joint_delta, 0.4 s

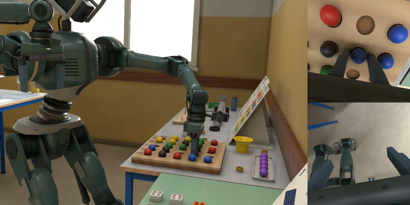R joints -7 111 31 132 -59 93 -131, 289 -300 302, 0 0 -100, 0 -100 0, 110. L joints 84 33 -104 79 -91 73 -114, 530 188 40, 0 0 -100, 34 -94 0, 38. Torso joints 355. Base. Camera 1101 -888 431, -57 80 -17, 81 59 4

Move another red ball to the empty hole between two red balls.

L533484514563506536575505
